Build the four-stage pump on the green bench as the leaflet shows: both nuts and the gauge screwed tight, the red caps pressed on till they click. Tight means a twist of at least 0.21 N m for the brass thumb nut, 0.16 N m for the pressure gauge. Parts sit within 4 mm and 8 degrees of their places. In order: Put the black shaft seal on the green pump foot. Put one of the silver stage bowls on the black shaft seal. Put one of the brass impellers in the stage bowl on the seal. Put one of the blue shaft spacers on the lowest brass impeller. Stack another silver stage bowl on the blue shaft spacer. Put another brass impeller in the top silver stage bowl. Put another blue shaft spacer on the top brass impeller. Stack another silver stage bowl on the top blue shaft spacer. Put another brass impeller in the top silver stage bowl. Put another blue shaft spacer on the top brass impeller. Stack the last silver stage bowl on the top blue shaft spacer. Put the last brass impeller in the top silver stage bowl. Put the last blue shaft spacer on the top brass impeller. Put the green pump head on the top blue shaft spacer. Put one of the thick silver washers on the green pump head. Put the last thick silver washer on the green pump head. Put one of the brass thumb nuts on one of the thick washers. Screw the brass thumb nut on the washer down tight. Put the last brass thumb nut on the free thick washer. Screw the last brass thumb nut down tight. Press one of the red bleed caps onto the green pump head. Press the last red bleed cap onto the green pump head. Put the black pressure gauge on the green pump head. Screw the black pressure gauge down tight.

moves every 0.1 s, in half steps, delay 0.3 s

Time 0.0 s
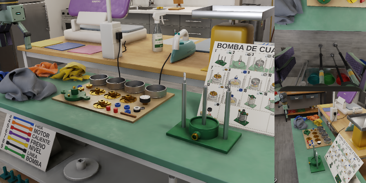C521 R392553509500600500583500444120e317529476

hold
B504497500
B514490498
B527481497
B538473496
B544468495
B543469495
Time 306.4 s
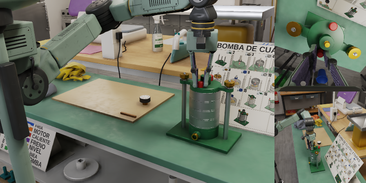C521 R548573457500600500597500475020e473528505

R499484498
R500484500
R500484500
hold
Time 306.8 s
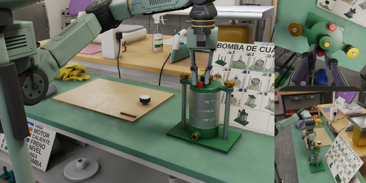C521 R548570457500600500597500475017e473527504

hold
hold
R498474507500498500540
R492452518500496500540
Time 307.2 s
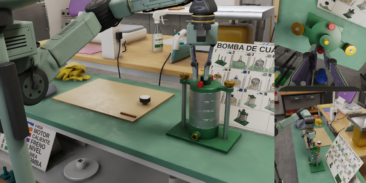C521 R548568457500600500597500475017e473526503

R473458548500486500540
R455480576500474500540
R450498595500468500500
R451506596500468500500
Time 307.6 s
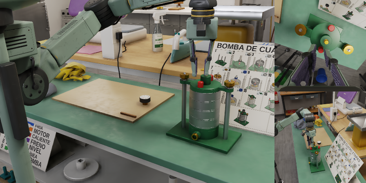C521 R548564458500600500597500476021e472523503

R452520590501470502500e427502538
R449534587500470503500e425506536
R451546586498468501500
R454554583500468500500
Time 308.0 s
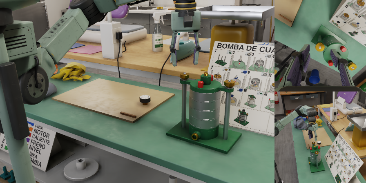C521 R538560474501600500600499495054e457522512

R457560581501470502500
R457564578501470502500
R453566576500468500500
R450568576500468500500
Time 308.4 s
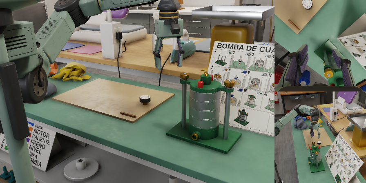C521 R527570495501600500598499521064e441525520

R452566579500470500500
R460562578500470500500
R461560574501470502500
R465558560501476502500
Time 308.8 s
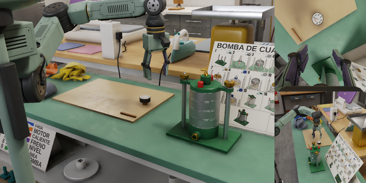C521 R516584512500600500590500543064e427532525

R478554538500486500500
R489548518
R497528503
R500510500
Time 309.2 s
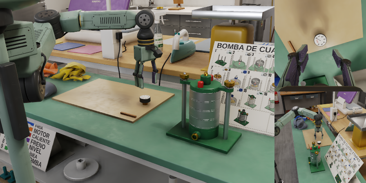C521 R508597527500600500580500561064e418538528

hold
R500500500
R499502498
R497514500
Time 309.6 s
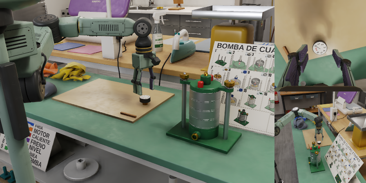C521 R507604529500600500578500563064e416541529

R496528498
R499536498
R502534499
R502526499
R502516499
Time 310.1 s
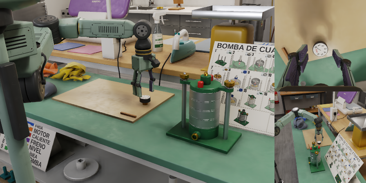C521 R506607529500600500578500562064e416542529

R500506500
R500502500
R500500500502500499475
hold
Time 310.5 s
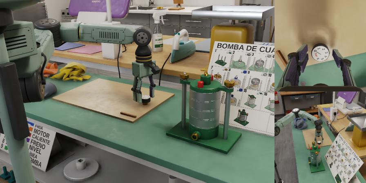C521 R506613529500600500578500562064e416545530

hold
hold
hold
hold
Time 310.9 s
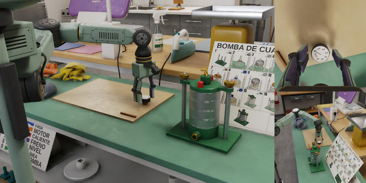C521 R506613529500600501578499562060e416545530

hold
hold
hold
hold
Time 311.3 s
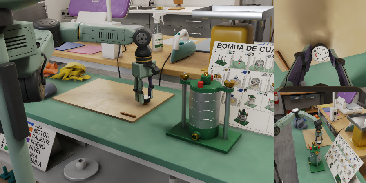C521 R506613529500600500578499562045e416545530

R500476500
R499454498
R499446498
R500454500
R501470502
hold
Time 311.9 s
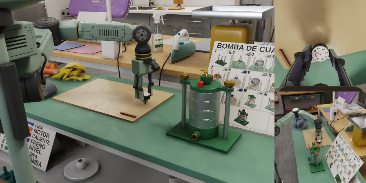C521 R506608529501600501578499562044e416543529

hold
hold
R503474497
R508448491
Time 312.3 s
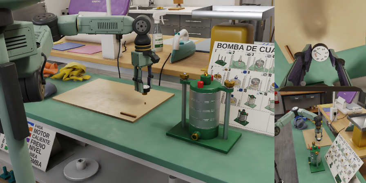C521 R506602529500600500578499562044e416540528

R522430467500498500500
R535426446
R542424436
R542424439498498501500e556484491
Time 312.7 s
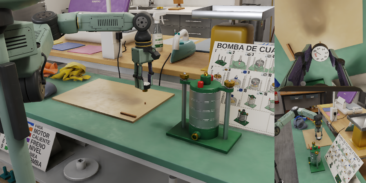C521 R507596528501600500578499562044e416537528

R542424442e556490491
R542426442500498500500e554476482
R544422438
R544422435500498500500
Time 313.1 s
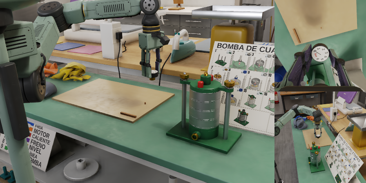C521 R515580516500600500577500563044e426530525

R547430435500496500500
R548440431e567480467
R553454424e577498470
R558466417500498500500e579494463
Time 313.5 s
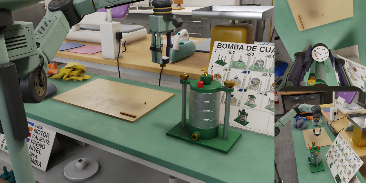C521 R523566504500600500577500564044e438523520

R561480412
R561492412
R558502420500498497500
R551508434
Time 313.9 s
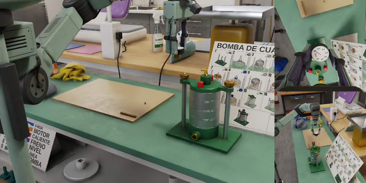C521 R536553486499600500575500566044e455520512

R531522459
R512534484
R502528499
R500510503
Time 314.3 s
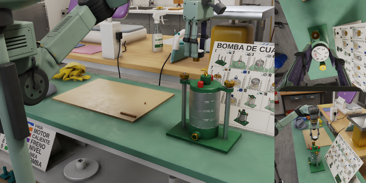C521 R547552471500600501574500567044e469519502

hold
hold
R505500490
R511498482
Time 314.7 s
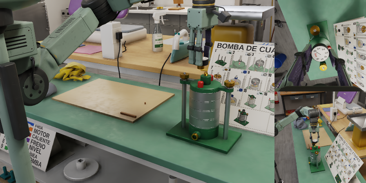C521 R550558467500600501574499567044e470521502

R513498478
R511500479
R508504488
R503508495
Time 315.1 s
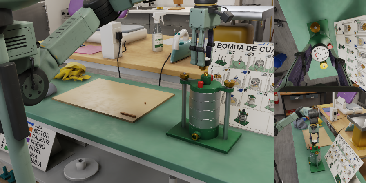C521 R552557465500600500574500567044e472521501

R500512500
R498512501
R498512501
R500512500
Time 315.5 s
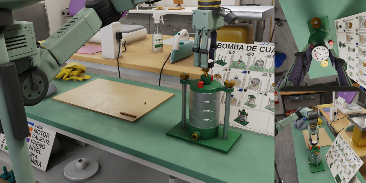C521 R553558463500600501574499567044e474521499

hold
R500512500
hold
hold
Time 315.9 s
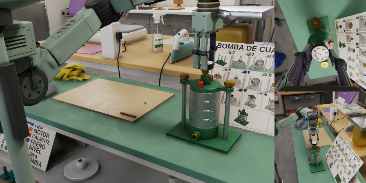C521 R553560463501600501574499567044e473522500

R500502500
R500492500
R495486507
R491484514
R486488520
R486494520
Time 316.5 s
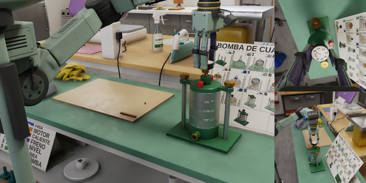C521 R553559463500600500574500567044e474522500

R491498514
hold
hold
R506502492
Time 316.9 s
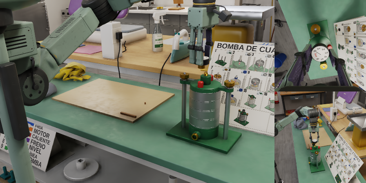C521 R550557467500600500574499567044e471521502

R511502485
R515504481
R514504482
R509506489
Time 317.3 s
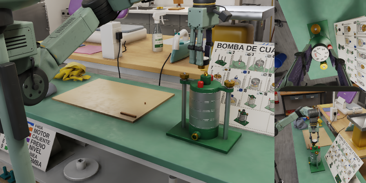C521 R551557466500600500574500567044e471521502

R503508495
R502512499
R500512500
R498512501
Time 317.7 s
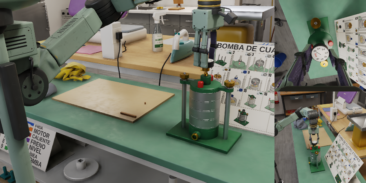C521 R553558463500600501574499567044e474521499

R497512500
R497508500498500501500
hold
hold
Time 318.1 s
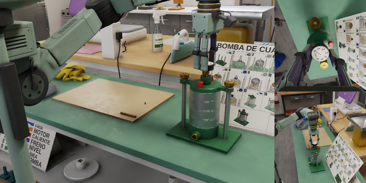C521 R553561463501600501574499567045e474522500

R496506498498548501500
R496506498500596503500
R496506498500616503500
R496506498500620503500
R497506500500616503500
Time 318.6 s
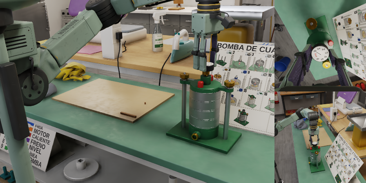C521 R553561463501600500587499549044e474523501

R496506501501620502500
R496506501501618502500
R496506501500618503500
R497506500500620503500e503504500
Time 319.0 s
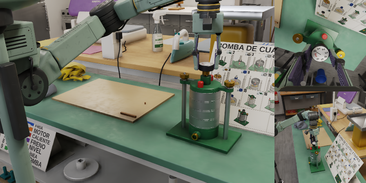C521 R553561463501600500594499465044e476529502

R497506500503618503500
R497506500501620502500e504506499
R498508501501610502500
R497508500501570502500
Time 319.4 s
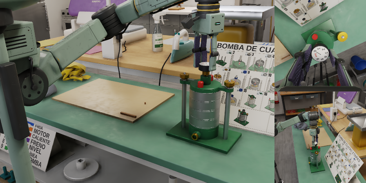C521 R553561463501600500545499411044e478532503

hold
hold
hold
R499508498501502502514
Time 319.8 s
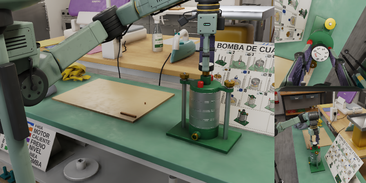C521 R553561463501600499472499404044e478534503

R499508498501502502511
hold
hold
hold
hold
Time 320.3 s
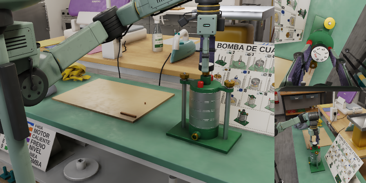C521 R553562463500600499471500404047e479535503

R500498500500474500500
R500498500500426500500
R502498499500392500500
R502500499500382500500
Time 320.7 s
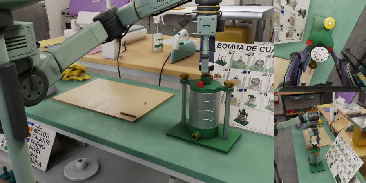C521 R553562463500600500471500404059e479534503

R501500502500384500500
R500500503500380500500
R500500503500382500500
R500500500500380500500
